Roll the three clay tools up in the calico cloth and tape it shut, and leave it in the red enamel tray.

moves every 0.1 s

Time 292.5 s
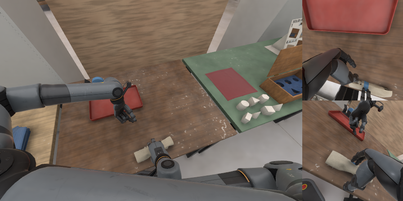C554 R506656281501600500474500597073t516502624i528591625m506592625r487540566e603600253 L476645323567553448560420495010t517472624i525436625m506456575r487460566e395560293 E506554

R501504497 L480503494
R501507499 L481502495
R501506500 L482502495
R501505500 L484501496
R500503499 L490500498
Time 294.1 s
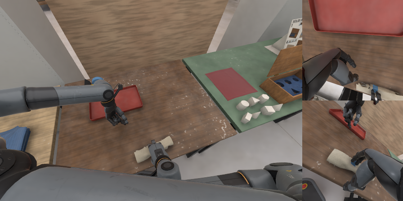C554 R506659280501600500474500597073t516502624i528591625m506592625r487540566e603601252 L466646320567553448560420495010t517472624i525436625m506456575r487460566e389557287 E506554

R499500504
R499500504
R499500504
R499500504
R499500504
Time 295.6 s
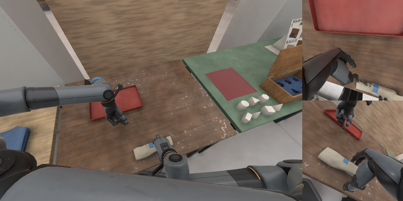C554 R513653285501600500474500597073t516502624i528591625m506591625r487540566e608595253 L466646320567553448560420495010t517472624i525436625m506456575r487460566e389557287 E506554

R520499507
R519501507
R517502506e513484498
R515504504e511487499
R509504502e506493499 Le500497502
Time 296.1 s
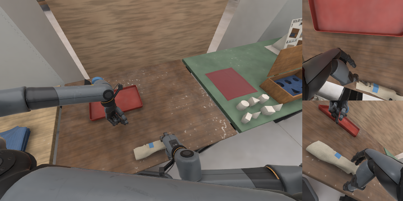C554 R522654288501600500474500597073t516502624i528591625m506591625r487540566e616586251 L466646320567553448560420495010t517472624i525436625m506456575r487460566e389557287 E506554

Re502498499
hold
hold
R494498503m500501500
R487496505
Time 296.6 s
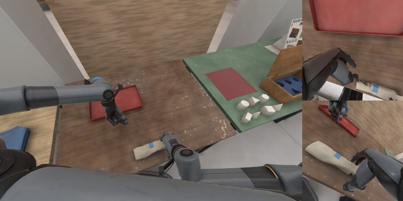C554 R521653289501600500474500597073t516502624i528591625m506592625r487540566e616587251 L466646320567553448560420495010t517472624i525436625m506456575r487460566e389556288 E506554

R483495506
R481495505
R479497504499499500500
R478500503e481514514
R478503502e480514513
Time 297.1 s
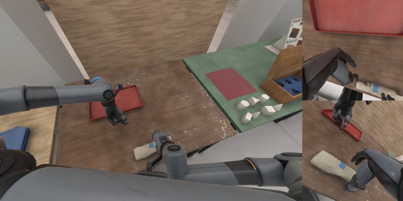C554 R510652292501600499473501596073t516502624i528591625m506592625r487540566e607594257 L466645320567553448560420495010t517472624i525436625m506456575r487460566e390556288 E506554

R479505502e480513509
R483510501499500500500
R489515500
R495517499
R499516499
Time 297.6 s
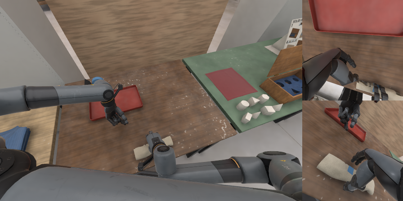C554 R503659292501600498473502596073t516502624i528591625m506592625r487540566e600600259 L466646320567553448560420495010t517472624i525436625m506456575r487460566e390556288 E506554

R500513500
R500509500
R500506500
R500504500
hold
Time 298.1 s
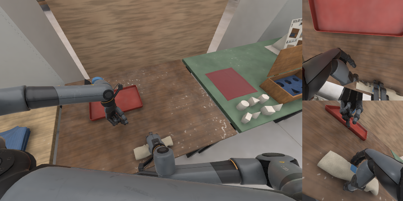C554 R503663292501600499473502596073t516502624i528591625m506592625r487540566e599601259 L466646320567553448560420495010t517472624i525436625m506456575r487460566e390556288 E506554

hold
Rt500502500i500497500m500497500
Rt500508500i499492500m500492500
R500501499t500511500i499488500m500488500
Rt500511500i499488500m500488500
Rt500510500i499488500m500488500
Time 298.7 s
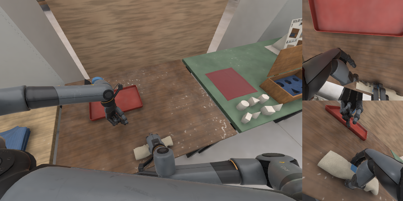C554 R503663292501600499473501596051t516513624i526579625m506581625r487540566e599601258 L466646320567553448560420495010t517472624i525436625m506456575r487460566e390556288 E506554

Rt500510500i499490500m500488500
Rt500509500i500495500m500495500
Rt500504500i500496500m500495500
Rt501502499m500497499
Rt501506499i499494499m500495499r500501498
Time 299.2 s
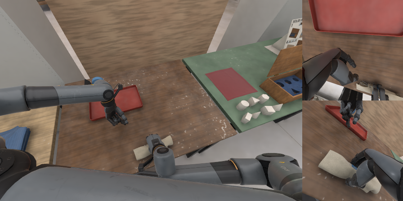C554 R503663292501600499473502596041t516516624i526574625m506574625r487540566e599601258 L466646320567553448560420495010t517472624i525436625m506456575r487460566e390556288 E506554

Rt501511498i499491498m500493498r500500497
Rt501512498
Rr500500497
Rr500500497
hold
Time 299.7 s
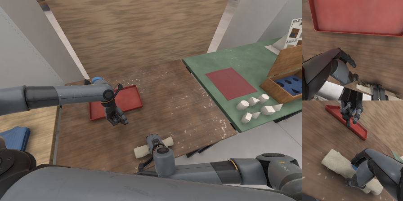C554 R503663292501600498473502596039t517516623i526573625m506572624r487540562e599601258 L466646320567553448560420495010t517472624i525436625m506456575r487460566e390556288 E506554

Rr500500497
hold
Rr500501497
hold
Rr500501498
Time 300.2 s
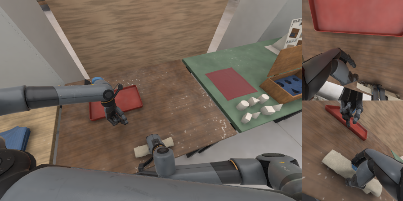C554 R503663292501600499473502596039t517516623i526572624m506572624r487541558e599601258 L466646320567553448560420495010t517472624i525436625m506456575r487460566e390556288 E506554

Rr500501498
hold
Rr500501499
hold
Rr500501500
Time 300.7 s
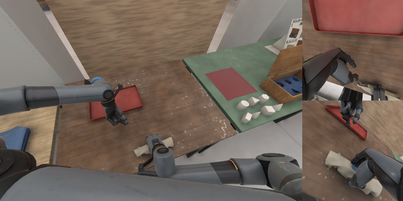C554 R503663292501600498474502596039t517516623i526572624m506571624r486542556e599601258 L466646320567553448560420495010t517472624i525436625m506456575r487460566e390556288 E506554

hold
hold
hold
R500499500
R500497500
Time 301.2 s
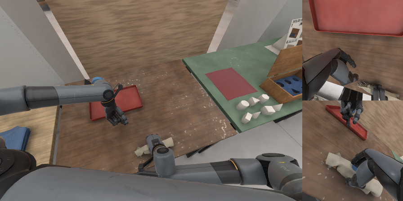C554 R503663292501600498473502596039t517516623i526572624m506571624r486543556e599601258 L466646320567553448560420495010t517472624i525436625m506456575r487460566e390556288 E506554

R499494500
R499492500
R499491500e500497505
R500490500
R500489500
